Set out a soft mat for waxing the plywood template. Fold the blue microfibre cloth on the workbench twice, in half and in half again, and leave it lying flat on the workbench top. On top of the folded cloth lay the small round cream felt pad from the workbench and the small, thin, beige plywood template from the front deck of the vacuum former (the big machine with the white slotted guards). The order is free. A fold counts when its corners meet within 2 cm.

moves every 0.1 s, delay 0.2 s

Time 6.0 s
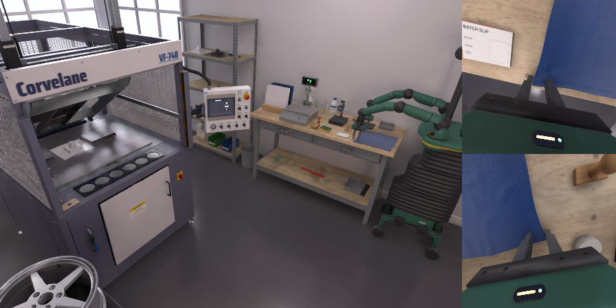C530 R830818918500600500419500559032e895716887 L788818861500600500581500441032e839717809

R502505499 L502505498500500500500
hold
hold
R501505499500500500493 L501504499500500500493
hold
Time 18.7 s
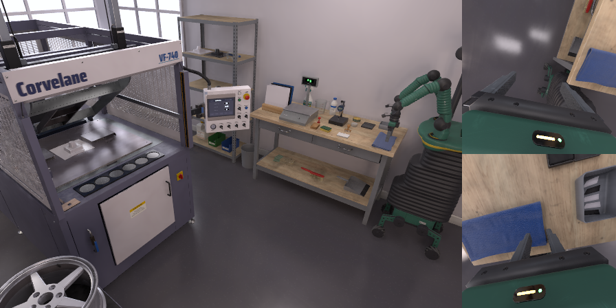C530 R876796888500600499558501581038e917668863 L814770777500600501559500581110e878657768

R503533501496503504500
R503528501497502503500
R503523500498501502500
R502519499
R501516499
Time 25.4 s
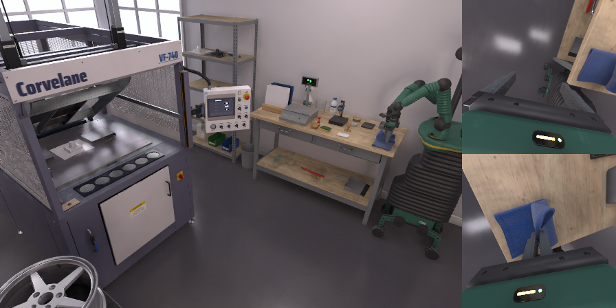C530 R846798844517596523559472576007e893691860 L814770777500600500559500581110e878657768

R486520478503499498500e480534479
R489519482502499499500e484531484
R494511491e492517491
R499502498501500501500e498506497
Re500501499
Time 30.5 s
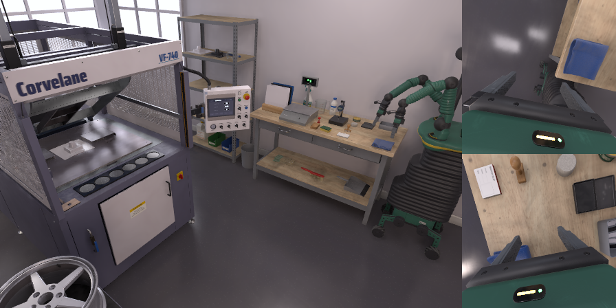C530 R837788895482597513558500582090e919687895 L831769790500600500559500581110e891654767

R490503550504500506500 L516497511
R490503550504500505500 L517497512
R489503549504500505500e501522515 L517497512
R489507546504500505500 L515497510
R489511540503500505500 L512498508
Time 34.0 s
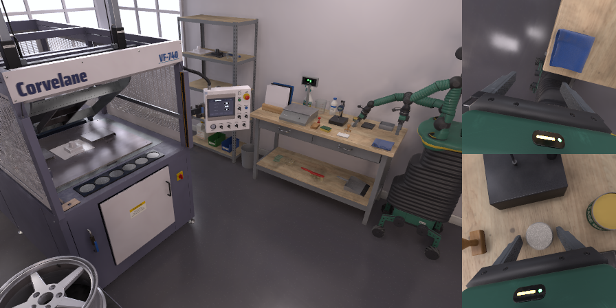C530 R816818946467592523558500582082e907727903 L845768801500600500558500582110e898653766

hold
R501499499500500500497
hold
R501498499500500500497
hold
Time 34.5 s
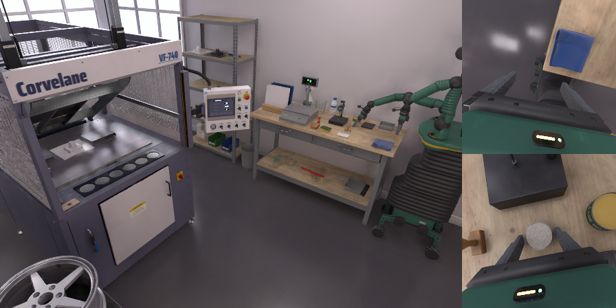C530 R816818946467592523558500582076e907727903 L845768801500600500558500582110e898653766

R501498499500500500497
hold
R501498499500500501497
hold
R501498499501500500497
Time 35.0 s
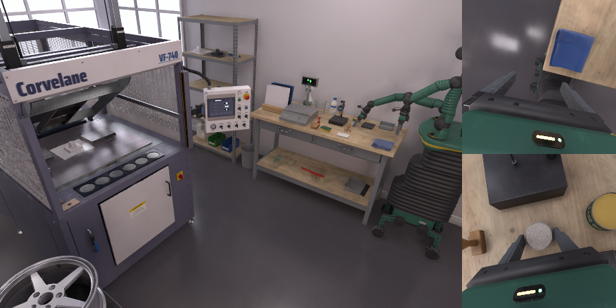C530 R816818946467592523558501582067e907727903 L845768801500600500558500582110e898653766

hold
R501498499500500500497
hold
R501498499500500500497
hold
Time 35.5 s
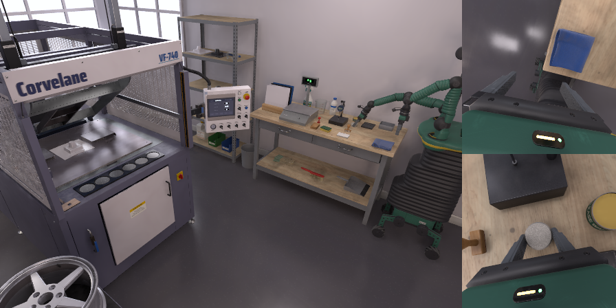C530 R816818946467591523558500582061e907726903 L845768801500600500558500582110e898653766

R501497499
R502487499e503495502
R502477498500500500497e505489503
R503472498e505485502
R503471498e504485501
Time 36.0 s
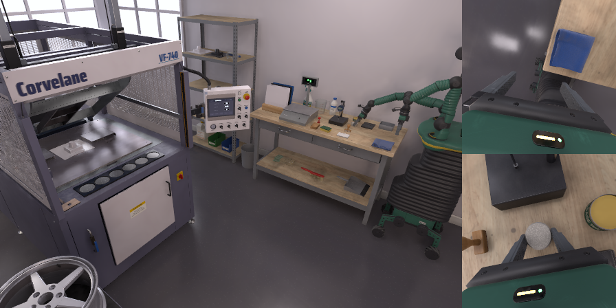C530 R817813946467591523558500582059e908723904 L845768801500600500558500582110e898653766

R502471498
R501474498500500500497
R501483499
hold
R501498499
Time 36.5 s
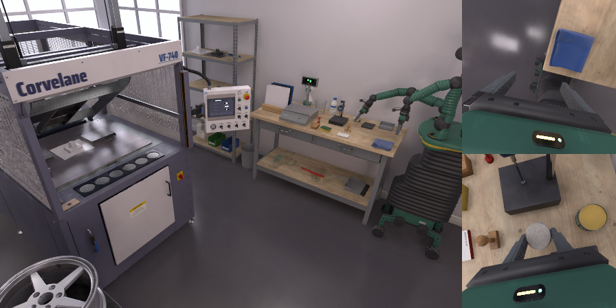C530 R817801945467591524558500582057e911715904 L845768801500600500558500582110e899654766

hold
R502497496500500500497
R506491480
R510484462
R513481453
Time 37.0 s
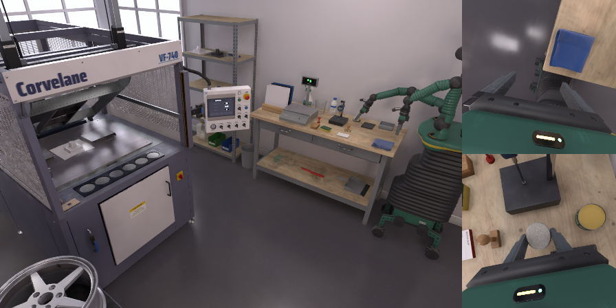C530 R818800942467591523558500582056e912712904 L845768802500600500558500582110e899654766

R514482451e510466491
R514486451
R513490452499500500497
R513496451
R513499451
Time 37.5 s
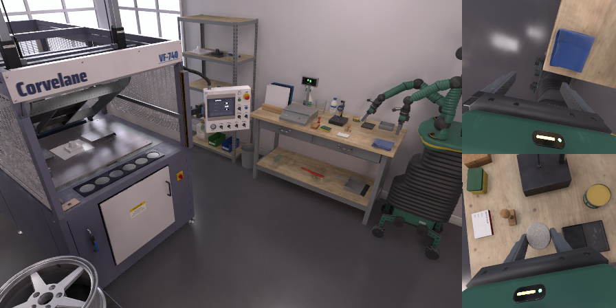C530 R825792917466591524558500581055e917692897 L845768801500600500558500582110e898653766

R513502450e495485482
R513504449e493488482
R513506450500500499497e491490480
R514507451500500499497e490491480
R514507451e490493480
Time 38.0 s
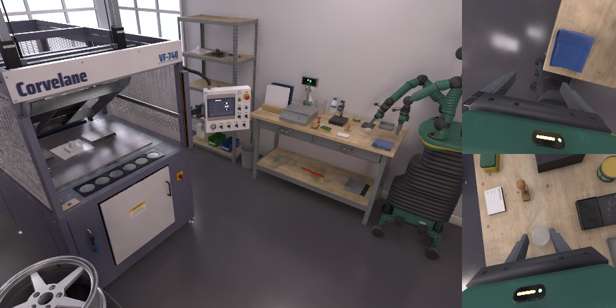C530 R832794890466591524558500581051e914683886 L845768801500600500558500582110e898654766

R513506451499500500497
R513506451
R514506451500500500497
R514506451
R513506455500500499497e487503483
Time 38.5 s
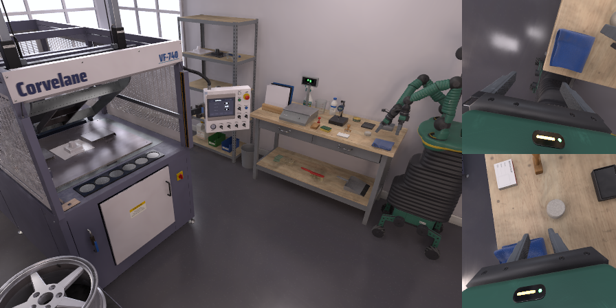C530 R839798864466591524558500581043e909679874 L845768801500600500558500582110e898654766

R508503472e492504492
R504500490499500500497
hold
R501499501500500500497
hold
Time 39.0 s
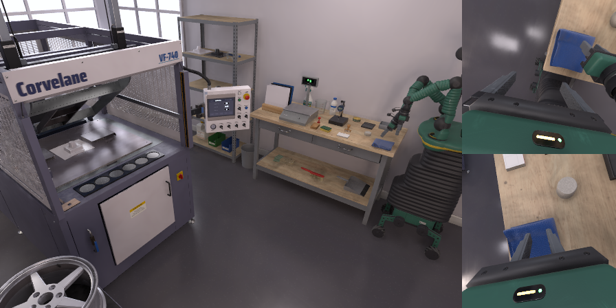C530 R842800851467591523558500581037e905680869 L845768801500600500558500582110e898654766

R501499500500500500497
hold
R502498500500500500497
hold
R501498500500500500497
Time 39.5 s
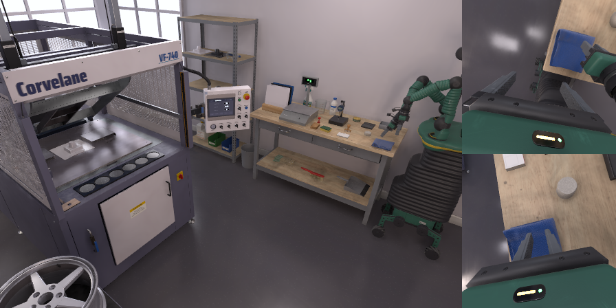C530 R842800851467591524558500581028e905680869 L845768801500600500558500582110e898654766

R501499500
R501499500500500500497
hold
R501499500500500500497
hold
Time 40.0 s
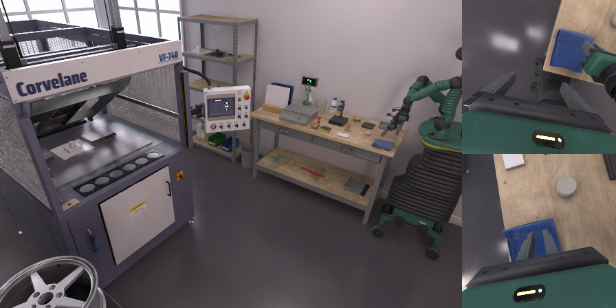C530 R842800851467591524558500581022e905680869 L845768801500600500558500582110e898654766

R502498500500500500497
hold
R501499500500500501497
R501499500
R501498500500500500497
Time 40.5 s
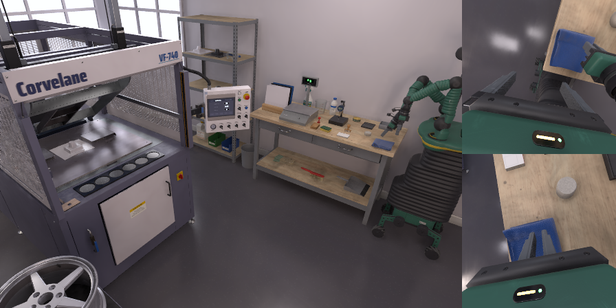C530 R842800851467591524558500581013e905680869 L845768801500600500558500582110e898654766

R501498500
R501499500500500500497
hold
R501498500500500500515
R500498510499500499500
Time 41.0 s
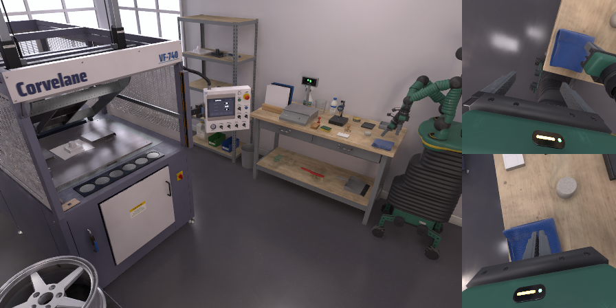C530 R842800851467591524558500581005e905680869 L845768801500600500558500582110e898654766

R498499523497500497533
R497499530496500495500
R497499532496500495525
R498499532496500495500
R497498532497500495526
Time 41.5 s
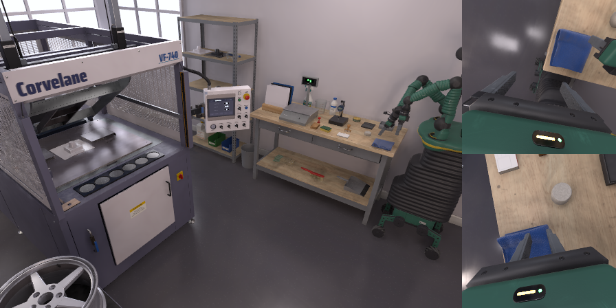C530 R840800863473594519558500581052e908681877 L845768801500600500558500582110e898654766

R497499531497500496500e506514525
R497501531497500496515
R497504531498500496500
R497506530498500497503
R497510530
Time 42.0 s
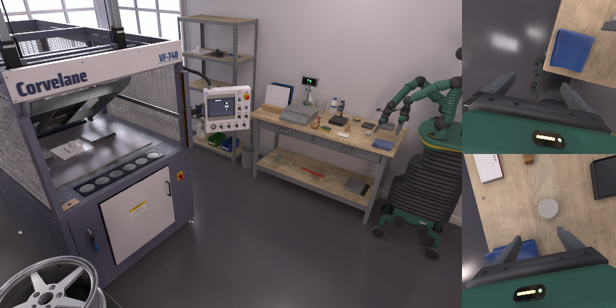C530 R838801880482597514558500581087e911688889 L845768801500600500558500582110e898654766

R498513529
R499510521500500500500
hold
hold
R501498499
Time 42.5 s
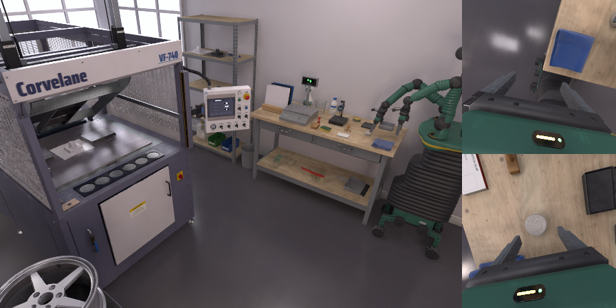C530 R837807892483598512558500581090e911695895 L845768801500600500558500582110e898654766

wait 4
R501498500
hold
hold
R495509502
R489520504
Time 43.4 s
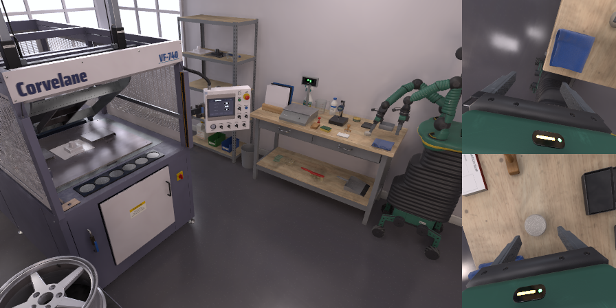C530 R837807892483598512558500581090e912695895 L845768801500600500558500582110e898654766

R488525504e486526503
R491523503
R497514502
hold
R501498499
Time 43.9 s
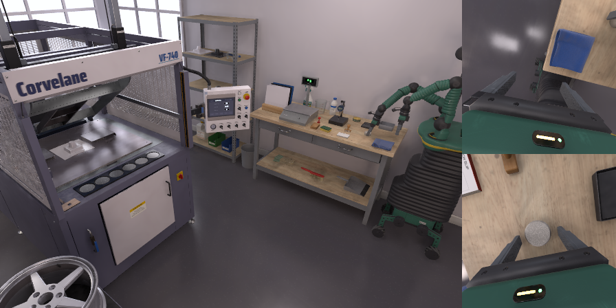C530 R832818894484598512558500581090e906705895 L845768801500600500558500582110e899654766

R501498499500500500496
hold
R500499500500500500496
R501498500500500501496
R501498499500500501496
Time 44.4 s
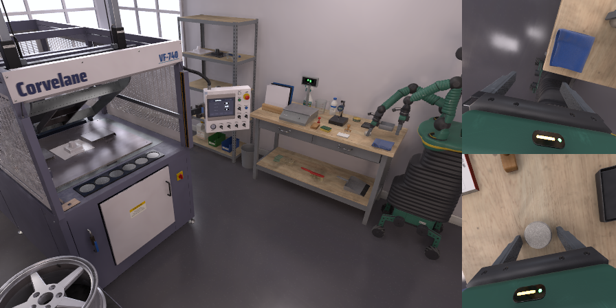C530 R832818894483598512558500581084e906705895 L845768801500600500558500582110e898654766

R501498500501500500496
R501498500501500500496
R501498500500500500496
R501499500500500500496
R501499499500500500496
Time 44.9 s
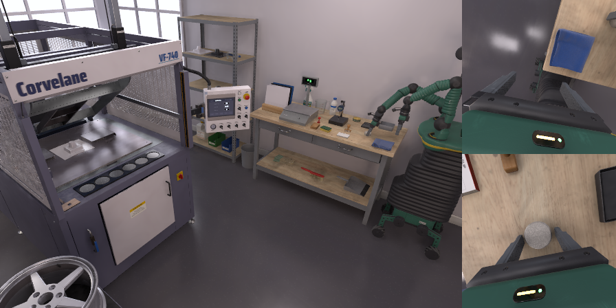C530 R832818894483598513558500581074e906704895 L845768801500600500558500582110e898654766

R501498499500500500496
R501498499500500500496
R501499500500500500496
R501499500500500500496
R501498500500500500496
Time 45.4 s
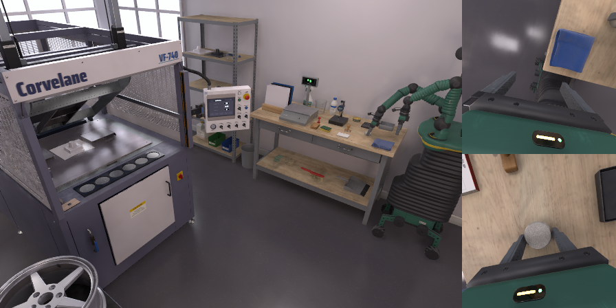C530 R832818894483598512558500581064e906704895 L845768801500600500558500582110e898654766

R501498499500500500496
hold
R501499499500500500496
hold
R501499500500500500496
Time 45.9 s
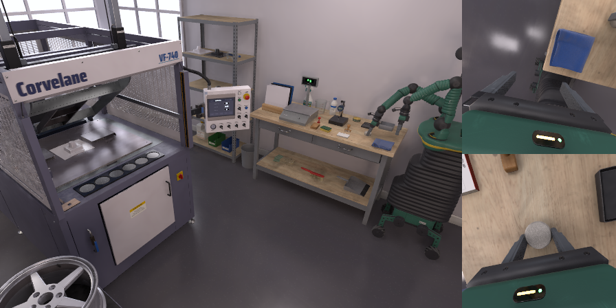C530 R832818894483598512558500581059e906704895 L845768801500600500558500582110e898654766

R501496500
R501486500500500500496
R501475499
R502470498500500500496
R502469498
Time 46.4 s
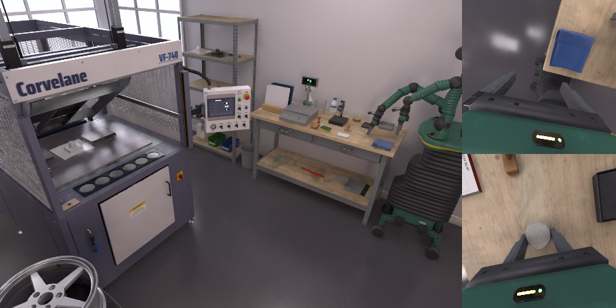C530 R832813894483598512558500581056e907701895 L845768801500600500558500582110e898654766

R502469499500500500496e510488501
R501471500
R501482500500500500496
hold
R501499499500500500506
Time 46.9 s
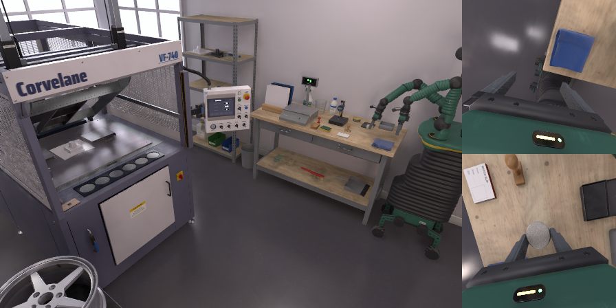C530 R832799894483598512558500581053e912694894 L845768801500600500558500582110e899654766

hold
R501499496500500500506
R505498483
R509497469500500500506
R510497462
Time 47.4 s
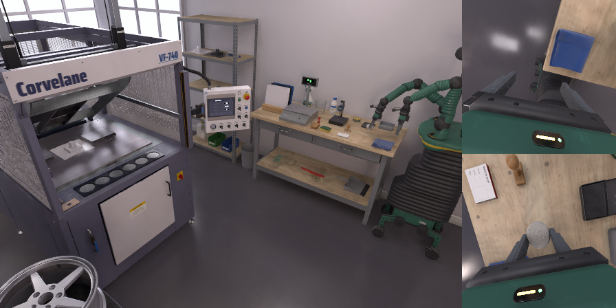C530 R833799891483598512558500581051e912693893 L845768801500600500558500582110e899654766

R510499460
R510501460499500500506e494493488
R510501461e493495488
R509502461e491496485
R509503461e490497483
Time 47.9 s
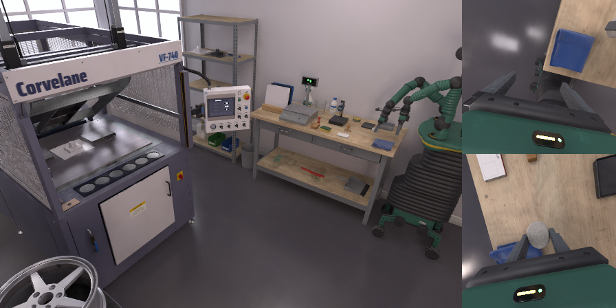C530 R838799870483598512558500581050e909687885 L845768801500600500558500582110e898653766

R510503461500500500506e490498483
R510503463
R506501477
hold
hold
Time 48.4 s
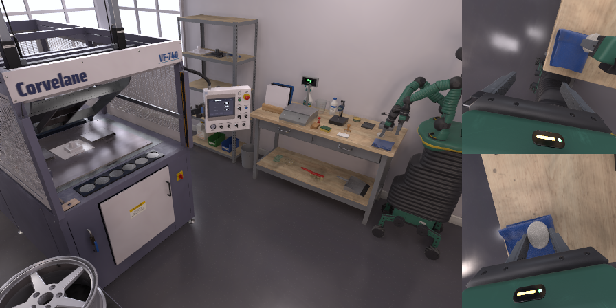C530 R842801852483598513558500581049e905685876 L845768801500600500558500582110e898654766

R502499501500500500506
hold
R501500500
R500508500
R500516500
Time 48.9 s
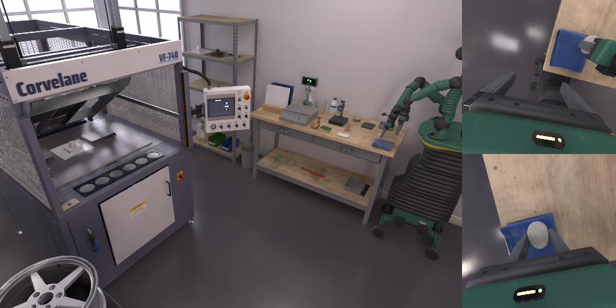C530 R842802852483598512558500581048e904685876 L845768801500600500558500582110e898654766

R500520501
R500518501
R501511501
hold
hold
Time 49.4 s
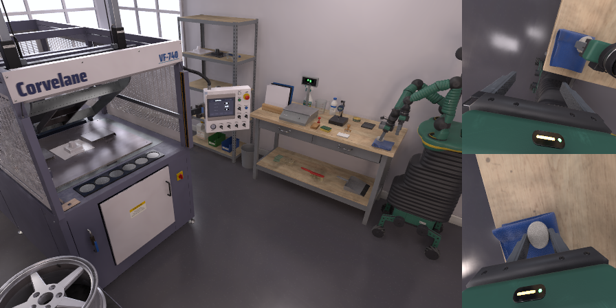C530 R841811852483598512558500581048e900690876 L845768801500600500558500582110e898654766

hold
hold
hold
R501499499500500500528
hold
hold
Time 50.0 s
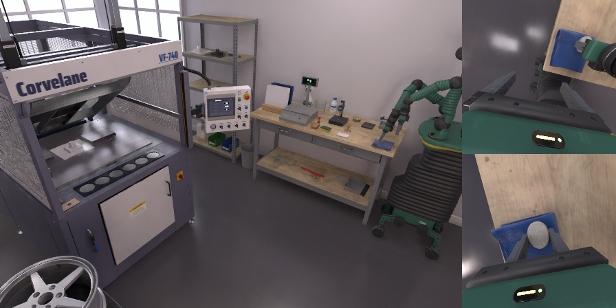C530 R842811852483598512558500581049e900690876 L845768801500600500558500582110e898654766

hold
hold
hold
R502489501
R504473502e514486506
R510463505499500499503
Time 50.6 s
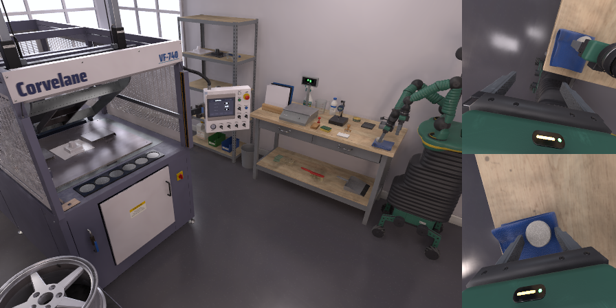C530 R842811852483598512558500581076e901689876 L845768801500600500558500582110e898654766

R519465509
R528469513498500498508
R535473517498500497500
R540476520498500496505e539479512
R543478521497500496500e542481511
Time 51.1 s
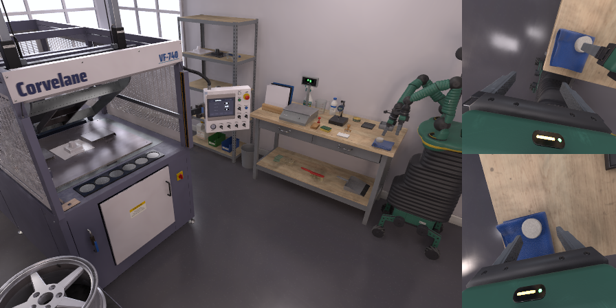C530 R851794856485598510558501581084e916676880 L845768801500600500558500582110e898654766

R544478522497500496505e544482508
R545478522498500495500e545483504
R545479522497501495506e546485500
R545479521497500495500e547488498
R545478521497500495505e548491497
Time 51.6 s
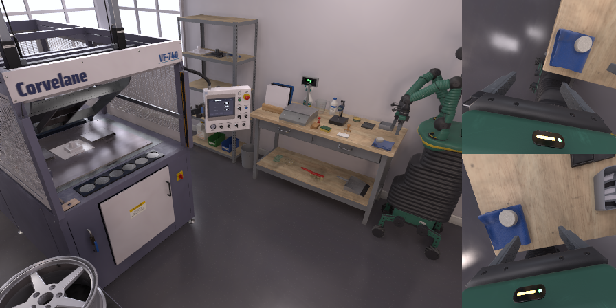C530 R873782868491599506558500582100e941665882 L845768801500600500558500582110e898654766

R545478522497500496500e548495497
R545478522498500496505e549500500
R545478521498500495500e549506503
R535483516498501496500e537508503
R517492507e516504501
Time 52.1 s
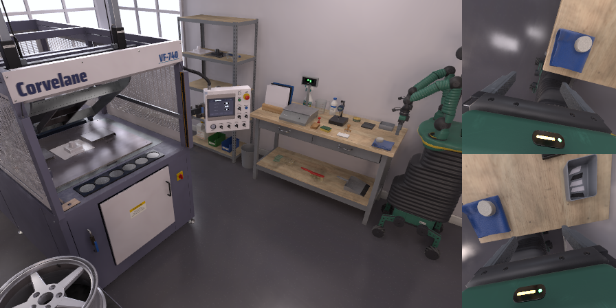C530 R896771880497600502558500582110e969664881 L845768801500600500558500582110e898654766

R505497501e501500500
Re498499499
R499498499500500499500
hold
R501499499
